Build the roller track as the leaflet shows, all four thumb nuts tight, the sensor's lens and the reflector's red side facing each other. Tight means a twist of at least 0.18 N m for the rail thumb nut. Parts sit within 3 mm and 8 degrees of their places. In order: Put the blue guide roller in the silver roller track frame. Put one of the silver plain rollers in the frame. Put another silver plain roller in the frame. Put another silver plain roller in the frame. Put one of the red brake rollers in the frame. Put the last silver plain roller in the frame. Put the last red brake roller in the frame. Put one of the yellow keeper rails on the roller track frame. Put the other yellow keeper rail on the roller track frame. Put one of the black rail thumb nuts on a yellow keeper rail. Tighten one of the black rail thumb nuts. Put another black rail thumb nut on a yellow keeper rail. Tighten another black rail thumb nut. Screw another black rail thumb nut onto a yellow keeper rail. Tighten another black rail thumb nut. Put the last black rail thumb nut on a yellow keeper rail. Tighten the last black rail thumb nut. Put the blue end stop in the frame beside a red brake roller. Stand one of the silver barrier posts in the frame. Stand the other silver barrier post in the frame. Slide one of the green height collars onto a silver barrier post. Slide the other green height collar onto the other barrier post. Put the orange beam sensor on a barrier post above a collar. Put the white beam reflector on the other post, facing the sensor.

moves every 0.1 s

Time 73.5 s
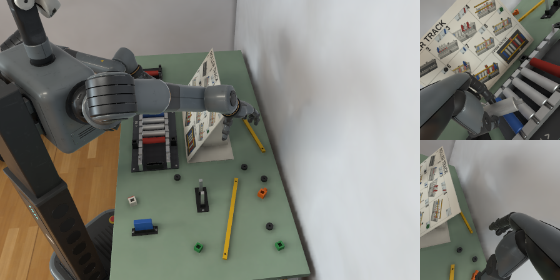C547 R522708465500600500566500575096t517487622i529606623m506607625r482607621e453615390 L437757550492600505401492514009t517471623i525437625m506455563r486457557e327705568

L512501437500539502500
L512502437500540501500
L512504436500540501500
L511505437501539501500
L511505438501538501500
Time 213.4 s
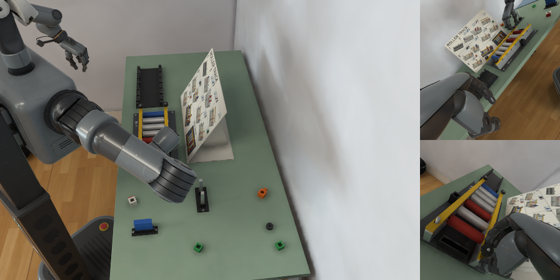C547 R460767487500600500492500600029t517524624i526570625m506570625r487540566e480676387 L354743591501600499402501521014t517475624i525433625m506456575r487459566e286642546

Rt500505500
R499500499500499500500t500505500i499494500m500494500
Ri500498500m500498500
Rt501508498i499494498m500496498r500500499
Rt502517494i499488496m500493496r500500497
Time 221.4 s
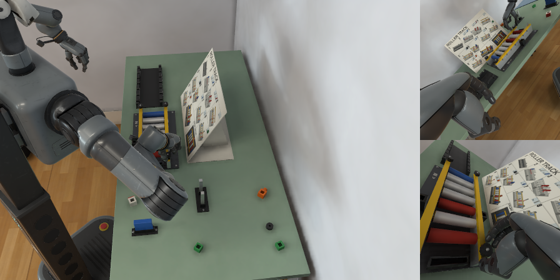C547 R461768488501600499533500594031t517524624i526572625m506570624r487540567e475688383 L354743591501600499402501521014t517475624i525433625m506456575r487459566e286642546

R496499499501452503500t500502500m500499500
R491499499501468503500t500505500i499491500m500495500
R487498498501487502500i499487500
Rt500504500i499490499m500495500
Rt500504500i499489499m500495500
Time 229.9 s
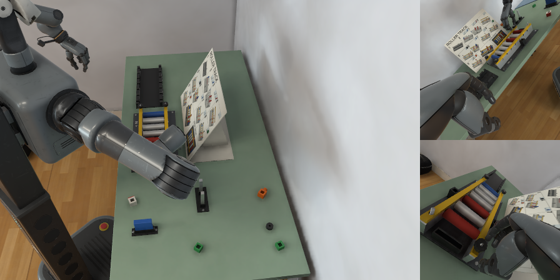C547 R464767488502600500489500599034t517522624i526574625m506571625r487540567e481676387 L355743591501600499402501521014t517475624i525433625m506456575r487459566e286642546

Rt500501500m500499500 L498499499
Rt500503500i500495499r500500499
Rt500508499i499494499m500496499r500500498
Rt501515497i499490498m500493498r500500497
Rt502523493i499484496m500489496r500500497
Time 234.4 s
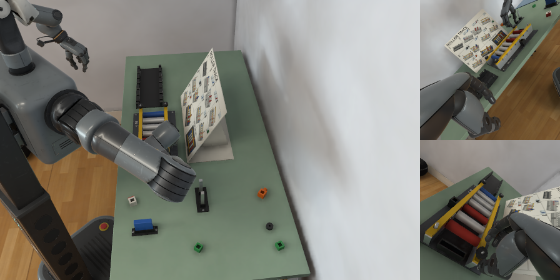C547 R460761487500600500490500599034t517521624i526572625m506572625r487540567e479674385 L354743591501600499402501521014t517475624i525433625m506456575r487459566e286642546

R502502500
hold
hold
R500500500
hold
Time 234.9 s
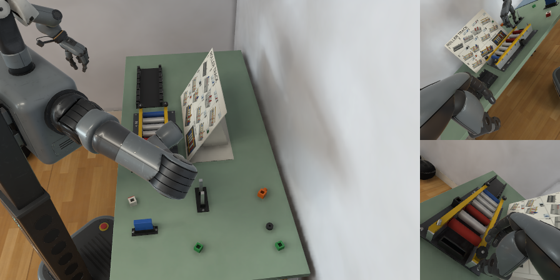C547 R460762487500600500487500599034t517521624i526572625m506572625r487540567e480673386 L354743591501600499402501521014t517475624i525433625m506456575r487459566e286642546

R500502500
R497506501
R495510501
R497511500
R499510500
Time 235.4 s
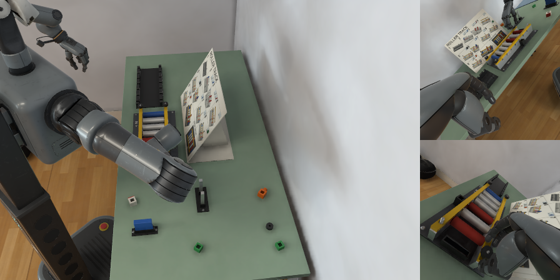C547 R459766488500600500487500599034t517521624i526572625m506572625r487540567e480676386 L354743591501600499402501521014t517475624i525433625m506456575r487459566e286642546

R500506500
R500502500
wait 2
Rt500503500i500497500m500497500
Rt500509500i499491500m500491500
Rt500504500i500499500m500498500
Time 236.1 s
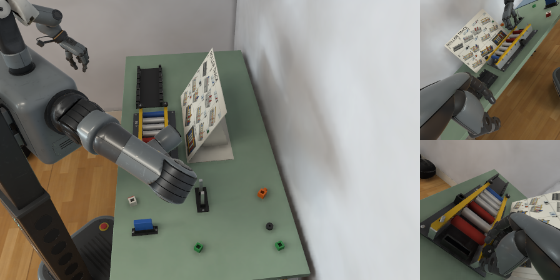C547 R459767488500600500487500599025t517526624i525567625m506567625r487540567e480678386 L354743591501600499402501521014t517475624i525433625m506456575r487459566e286642546

Rt501513497i500494499m500494498r500500498
Rt500499500i500497500m500497500r500501500
Rt500505499i500497500m500497500r500500499
Rt501514496i500494498m500494498r500500498
Rt502525491i499490496m500490495r500500497
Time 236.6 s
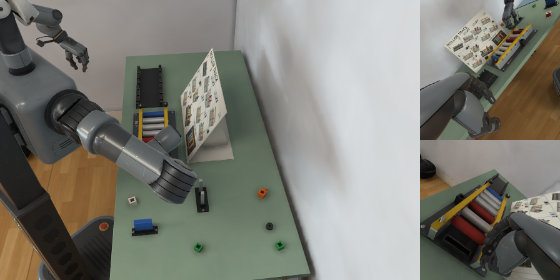C547 R459767488500600500487500599019t517528623i525564624m506565624r487540566e480678386 L354743591501600499402501521014t517475624i525433625m506456575r487459566e286642546

Rt503526490i499490496m500489495r500500497
Ri499489497m500488496r500500497
Rt502524491i499490497r500500497
Rm500488495
Rr500500497
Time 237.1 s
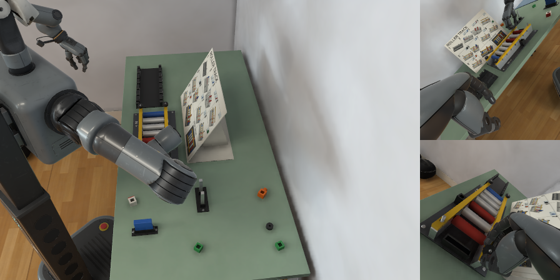C547 R459767487500600500487500599017t517530623i525563624m506564624r487541561e480678386 L354743591501600499402501521014t517475624i525433625m506456575r487459566e286642546

R500500501500505500500
R499500501500523500500
R500500502500541500500r500501498e477541486
R501500502500552500500
R502500502500557499500t507524491e465564500
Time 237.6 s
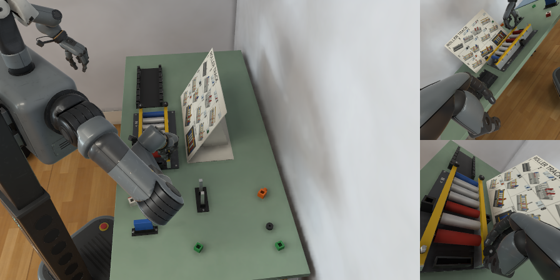C547 R459767488499600501547500588016t511531622i525561623m506565624r487541557e471693381 L354743591501600499402501521014t517475624i525433625m506456575r487459566e286642546

R503500502500560499500t510523492i499493498r500501499
R503499501500560499500e459568528
R503499500499560499500t514523492i500495498r500501499
R504500499499558499500
R503500496499540499500t506523492i500497499m500485494e471531534 L502499499
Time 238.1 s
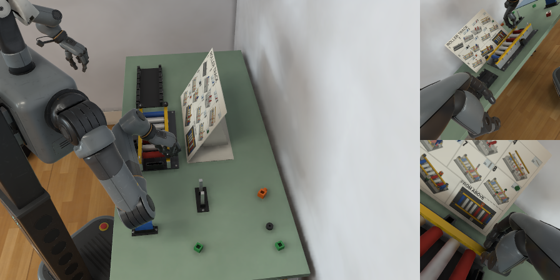C547 R460767490499600503600501503009t521536621i524557622m506566624r486543556e449727396 L354744592501600499402501520014t517475624i525433625m506456575r487459566e286642546

R501500495498518499500t501521493i500497500m500483493
Rt498516494i500497500m500481492 L501498498
R500500493t497514495
Rt497511496i500499500m500487495
Rt499505498m500495498
Rt500501500i500501500m500501500
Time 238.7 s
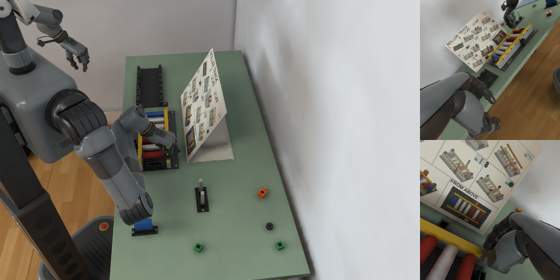C547 R460767490500600502600500495006t522538622i524555622m506566625r486543556e446730401 L354744592501600499402501520014t517475624i525433625m506456575r487459566e286642546

Rt500499500i500502500m500501500
Rt499499500i500502500m500501500
R500501495t499498500i500502500m500502500 L499499498
Rt498495500i501506500m500504499r500500501
Rt495488501i501513501m500506499r500499505
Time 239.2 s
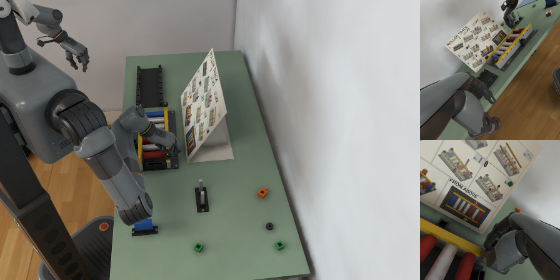C547 R460767489500600501600500495012t524535622i525558622m506570625r486543556e446730401 L354743591501600499402501521014t517475624i525433625m506456575r487459566e286642546

Rt493486501i501515502m500504499r500497506
Rt492486501i501513502m500501500r500498507
Rt496494501i500504501m500498500r500499505
R500494501t499499501r500500504
R501486501t501503500i500497500 L499500500
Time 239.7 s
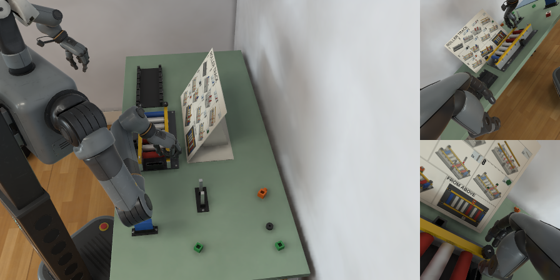C547 R460766488500600501600500494036t516520623i526573624m506572624r487540565e446730401 L354743591501600499402501521014t517475624i525433625m506456575r487459566e286642546

R511480505r500500502
R523478510i500499500
R528480512 L501500500
R526484511e514496511
R519489508 L501500501
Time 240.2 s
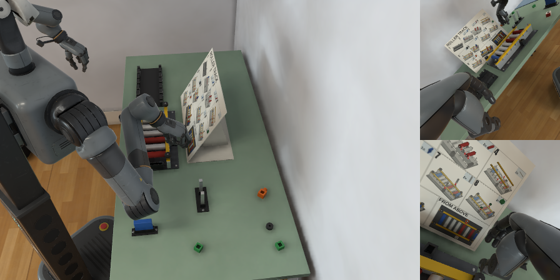C547 R471756493500600501600500494032t517523623i526571624m506571624r487540567e451729406 L354743591501600499402501521014t517475624i525433625m506456575r487459566e286642546

R512493504
R505497502
hold
R500500500
hold
hold
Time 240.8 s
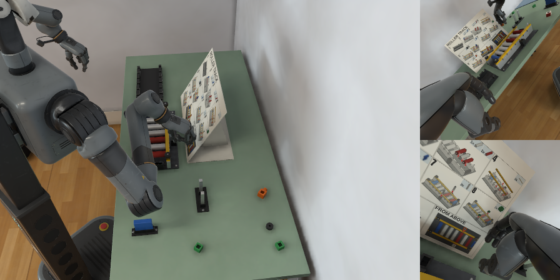C547 R474754494500600501600500494032t517523623i526571624m506571624r487540567e453728408 L354743591501600499402501521014t517475624i525433625m506456575r487459566e286642546

B500500493
B500500480
B500500463
R501500499 L502500499 B500500448
R502501498 L503500499 B500500437
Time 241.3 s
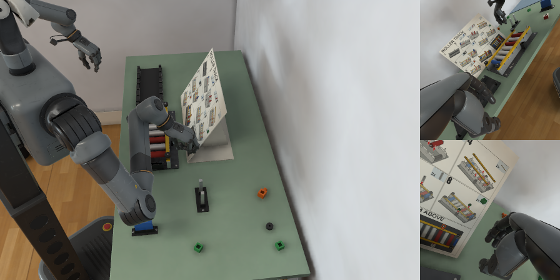C547 R479754481500600500598500483032t517523623i526571624m506571624r487540567e449728400 L372743591501600499405501532014t517475624i525433625m506456575r487459566e296642553

B500500432
B500500430
L500499500 B500500433
B500500439
B500500450
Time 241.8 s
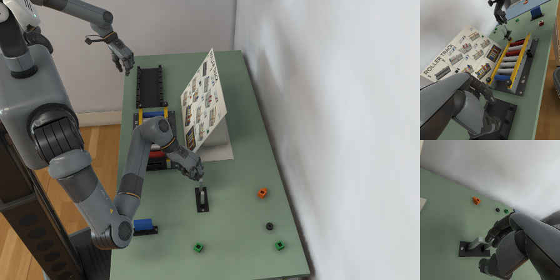C547 R484754452500600501591500459032t517523623i526571624m506571624r487540567e434728380 L407743585500600499416501554014t517475624i525433625m506456575r487459566e324642567

L499500500 B500500464
R499499501 B500500480
L498500501
R499499502 L497500501
hold
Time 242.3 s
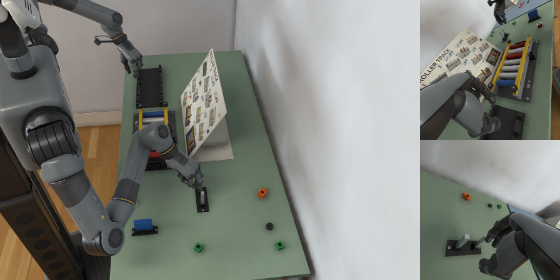C547 R483754446501600501589500454032t517523623i526571624m506571624r487540567e429728375 L414743583500600499419501559014t517475624i525433625m506456575r487459566e333642569

L500500500
hold
hold
hold
R506495498500498500500t500498500i500502500m500502500
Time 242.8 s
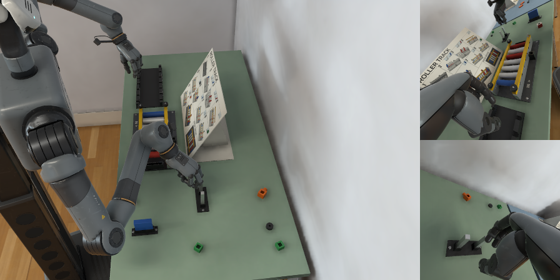C547 R484754446500600500589500455032t517523623i526571624m506571624r487540567e430728375 L413743583500600499419501558014t517475624i525433625m506456575r487459566e333642569

R515491494500494500500
R532492488500488500500
R547495482500482500500
R555496478500479500500
R557497477501478500500e514473473
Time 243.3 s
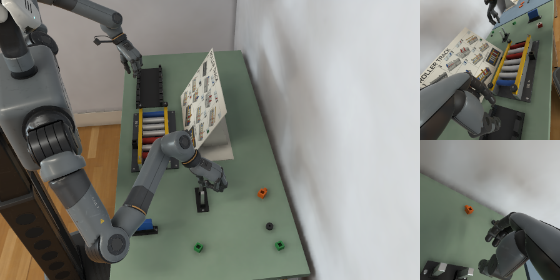C547 R505751438500600500598500482035t517521623i526573624m506573624r487540567e435720366 L414743583501600499419501558014t517475624i525433625m506456575r487459566e333642569

R557498478501478499500e514473478
R557499478501478499500e514475484
R557501478501478499500e516477489
R557504478501478499500e519479495
R556512479501479499500e520483502
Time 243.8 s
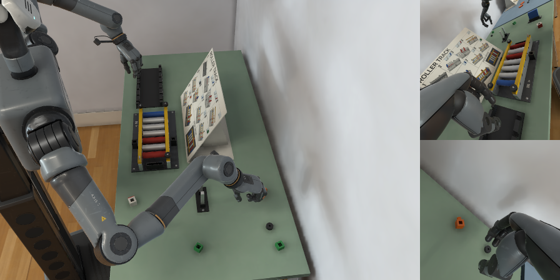C547 R536752426500600500597500524036t517521623i526573624m506573624r487540567e444707359 L414743583501600499419501558014t517475624i525433625m506456575r487459566e333642569

R553521480501480499500
R544531482500483499500
R534537486500487499500
R519539493501493499500
R507536498
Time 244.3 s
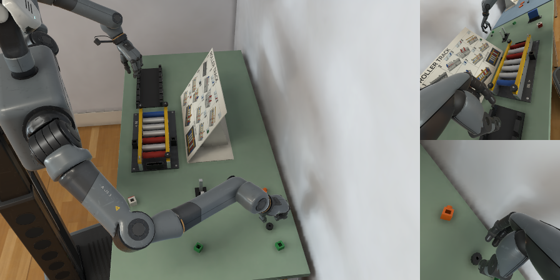C547 R554770419500600501589500546036t517521623i526573624m506573624r487540567e454705367 L414743583500600499419501558014t517475624i525433625m506456575r487459566e333642569

R500528499
R499517499
R499508500
hold
hold
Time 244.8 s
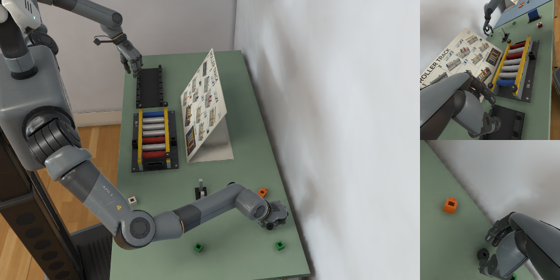C547 R554776419500600501589499546036t517521623i526573624m506573624r487540567e454708370 L414743583500600499419501558014t517475624i525433625m506456575r487459566e333642569

R500506500499500500500
R500512499
R500512500
R500509500
hold
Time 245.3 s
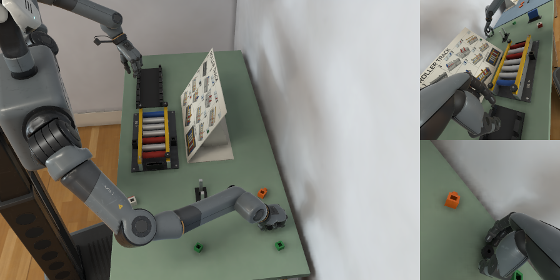C547 R554781419500600500589500546036t517521623i526573624m506573624r487540567e454710372 L414743583500600499419501558014t517475624i525433625m506456575r487459566e333642569

hold
R500500500
Rt500505500i500495500m500495500
Rt500510500i499490500m500490500
Rt500511500i499489500m500489500
Rt500502500i500499500m500499500
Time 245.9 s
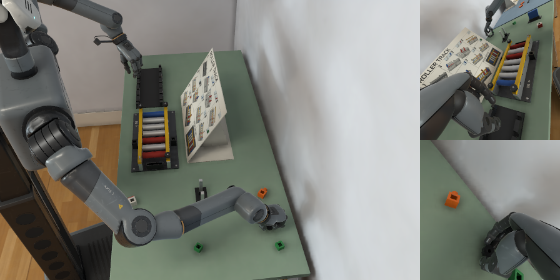C547 R554781419500600500589500546020t517528623i525565625m506565624r487540567e454710372 L414743583500600499419501558014t517475624i525433625m506456575r487459566e333642569

Rt501507498i500498499m500498499r500500498
Rt502515495i500495497m500495497r500500497
Rt502517495i499492498m500492497
Ri499491498m500492497r500500497
Rm500492497r500500497
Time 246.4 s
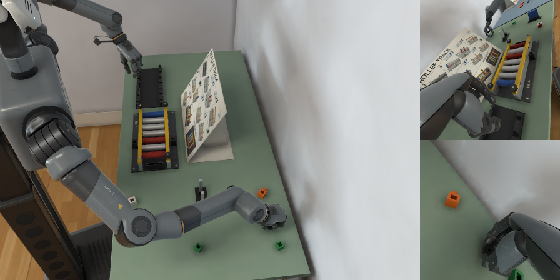C547 R554781419500600500589500546017t517531622i525565624m506565624r487540564e454710372 L414743583500600499419501558014t517475624i525433625m506456575r487459566e333642569

Ri499490497m500491497
Rt501515495m500492497r500500497
hold
hold
R500490500r500501497
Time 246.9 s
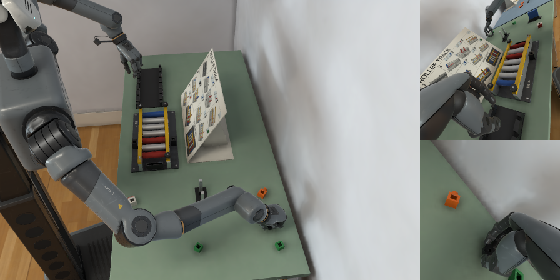C547 R554781419500600500589500546017t517531622i525564624m506565624r487540560e454710372 L414743583500600499419501558014t517475624i525433625m506456575r487459566e333642569

R499477501
R494462503500497500500
R485455507500491501500
R471462514500480501500i499492498r500501499
R457475522500469500500
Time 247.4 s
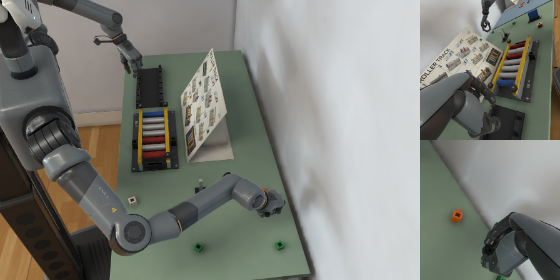C547 R547763423501600500581500558017t517531622i525564624m506565624r487541557e452703362 L414743583500600499419501558014t517475624i525433625m506456575r487459566e333642569

R449483527500463500500
R447485528500462501500
R447488528500462502500
R446492528500462502500
R446495528501462501500
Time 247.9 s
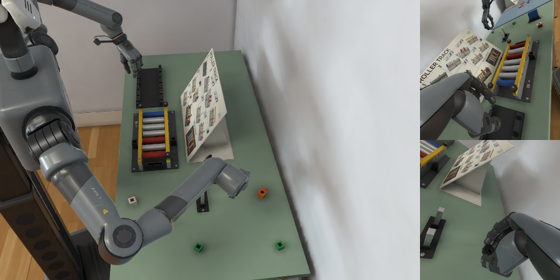C547 R522756436501600499532500595017t517531622i525564624m506565624r487542557e450695355 L414743583500600499419501558014t517475624i525433625m506456575r487459566e333642569

R447498528501462501500
R447499529500462501500
R447500529500462501500
R447500529500462501500
R447500529500462501500
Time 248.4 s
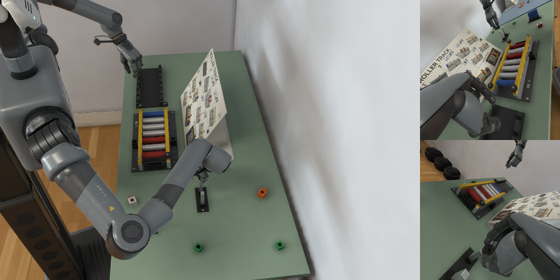C547 R491755453501600500457501590017t517531622i525564624m506565624r487542557e454698360 L414743583500600499419501558014t517475624i525433625m506456575r487459566e333642569

R446500528500462501500e515508525
R446500528500463501500e516508529
R447500528500463501500
R447501529500463501500
R447501529500463501500
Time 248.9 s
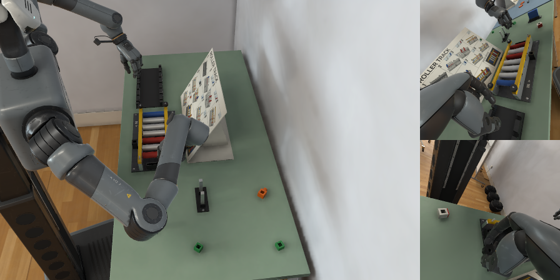C547 R462755468501600500409500541017t517531622i525564624m506565624r487542557e462703377 L414743583500600499419501558014t517475624i525433625m506456575r487459566e333642569

R448502528500463500500
R449502527500464500500
R452503525500466500500
R461506520500473500500
R473510514500482501500
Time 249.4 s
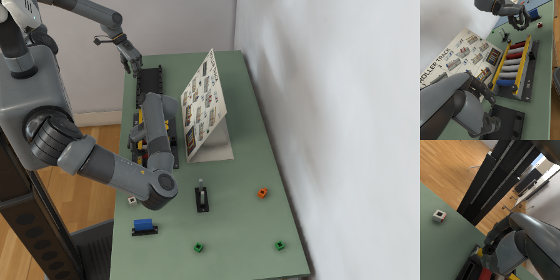C547 R436757482501600500402501479017t517531622i525564624m506565624r487542557e465708403 L413743583500600499419501558014t517475624i525433625m506456575r487459566e333642569

R486512507500490501500
R496511501
R500507499
hold
hold
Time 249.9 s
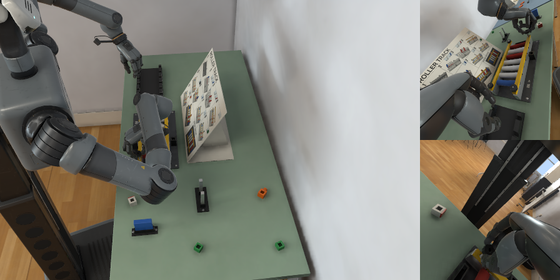C547 R433762484500600500405500470017t517531622i525564624m506565624r487542557e464710408 L414743583500600499419501558014t517475624i525433625m506456575r487459566e333642569

hold
R501501500
R501503500
R501506500
R500507500
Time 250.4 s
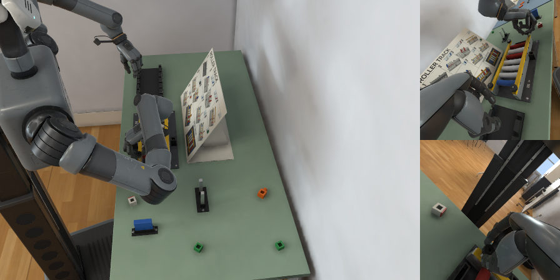C547 R433763484500600500405500470017t517531622i525564624m506565624r487542557e464710408 L414743583501600499419501558014t517475624i525433625m506456575r487459566e333642569

R500505500
hold
hold
hold
R500502500t503521493i499488496m500490496r500501500
R500505500t503522492m500489496
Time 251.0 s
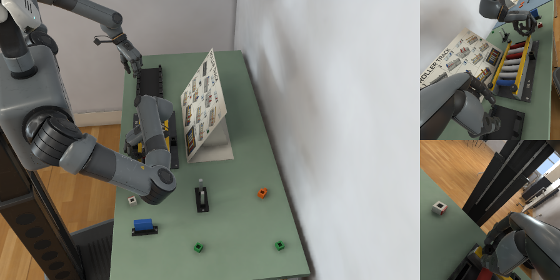C547 R433764484500600500404500470017t517531622i525564624m506565624r487542557e463711408 L414743583501600499419501558014t517475624i525433625m506456575r487459566e333642569

R500505500t503523492i499486495
R500504500500504499500m500488496
R499503499500524499500
R499501499500546500500
R499501499501557500500
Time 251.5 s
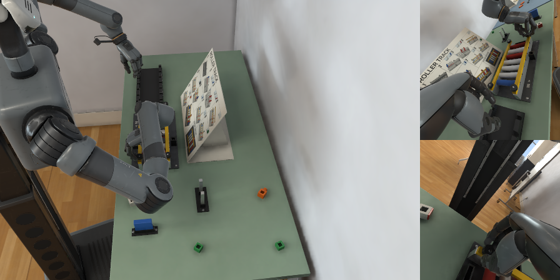C547 R433766484501600500400501505016t516530623i525563624m506564624r486543556e461713399 L414743583501600499419501558014t517475624i525433625m506456575r487459566e333642569

R499502499501559500500
R499502500500559500500t504525491i499488496m500490496e465516450
R498501500500559500500
R498501500501559500500e443523465
R498501501501554500500t503519494i499491497m500492497
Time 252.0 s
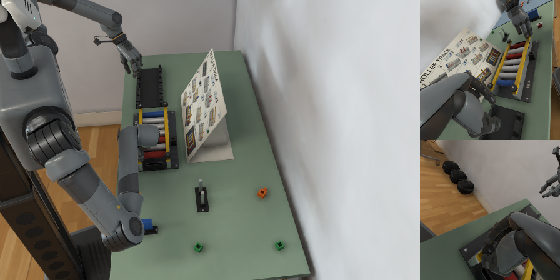C547 R432766484500600500458500591016t516531623i525563624m506564624r486543556e440723375 L414743583501600499419501558014t517475624i525433625m506456575r487459566e333642569

R499501501501534500500t501506498i500497499m500497499
R499501500500513499500t500499500i500501500m500501500
Rt500499500i500501500m500501500
R500501500t500498500i500502500m500501500
Rt501498500i500503500m500502500
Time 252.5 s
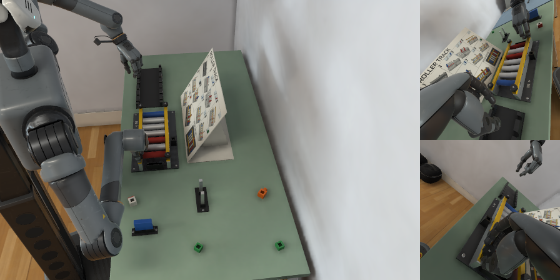C547 R432766484500600500488500599021t516528623i525565624m506566624r486543556e429727372 L414743583500600499419501558014t517475624i525433625m506456575r487459566e333642569

Rt501497500i500504500m500504500
hold
Rt500498500i500501500
Ri500501500r500499504
R500499501t500498500r500499505
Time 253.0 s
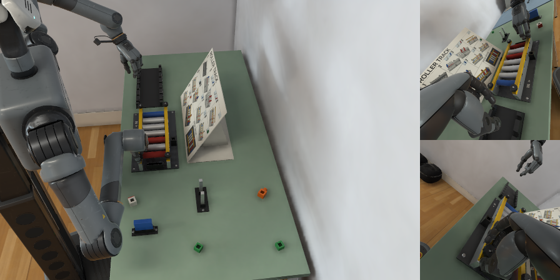C547 R432766484500600500488500599027t517525623i525568624m506570624r486543557e429727372 L414743583500600499419501558014t517475624i525433625m506456575r487459566e333642569

R499499507i500501501r500499505
R496500512t500499501r500499505
R490500508500498500500r500499505
R484500500500496500500t501504500r500499504
R486501486500495500500t502507500r500499502
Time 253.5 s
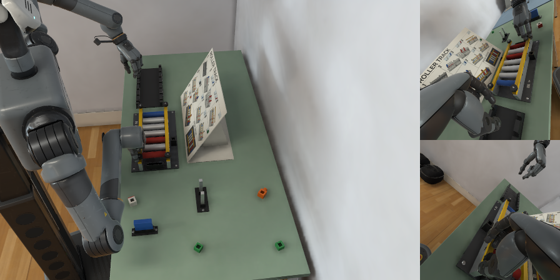C547 R428766486500600500485500599033t516520624i526570625m506570624r487541565e429729375 L414743583500600499419501558014t517475624i525433625m506456575r487459566e333642569

R495501476500496500500t501505499
R511500483501496501500t500501500
R525500497500495501500r500500501
R534500506499495500500m500498500
R533501510499496499500m500492499
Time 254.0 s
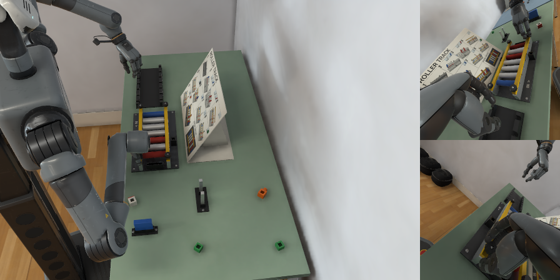C547 R432766481500600500476500597033t517524624i526570625m506576625r487540566e435723371 L413743583501600499419501558014t517475624i525433625m506456575r487459566e333642569

R517501516500496499500
R494501520500496500500i500494499m500499500
R473500509500496500500i500499500e492510511
R463499493500495500500
R473499479500495500500i500501500
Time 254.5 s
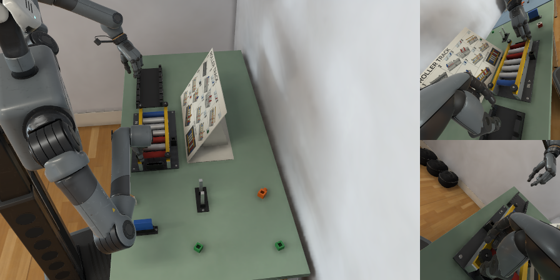C547 R432767487501600500469500595034t512518624i526569625m506570625r487540567e436725376 L414743583500600499419501558014t517475624i525433625m506456575r487459566e333642569

R492499474501496500500t505507499
R513500485500496500500t502502500
R525501501500495501500t500501500
R533501512500495500500
R531501515499496500500t499500500m500493498
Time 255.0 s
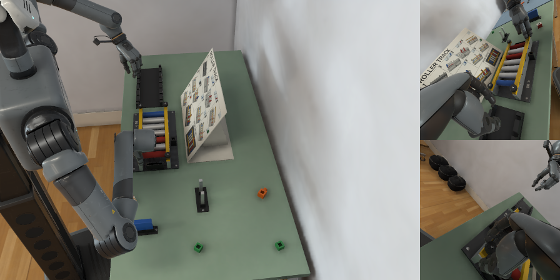C547 R433766481500600501460499591033t517524624i526571625m506576626r487540567e441720372 L413743583501600499419501558014t517475624i525433625m506456575r487459566e333642569

R513501519499496499500m500495499
R491500519500496500500i499494499m500499500
R472499504500496500500i500498500
R465499486500495499500m500501500
R477500474500495500500t503502500i500501500
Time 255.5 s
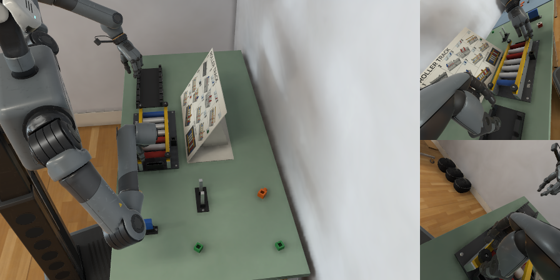C547 R430767485501600500451501587035t513518624i526569625m506569625r487540567e443722377 L414743583500600499419501558014t517475624i525433625m506456575r487459566e333642569

R497500473501495501500t505507499
R515500488500495501500t502502500
R525500506500496500500t500501500
R530501518500496499500
R527501520499496500500m500493499
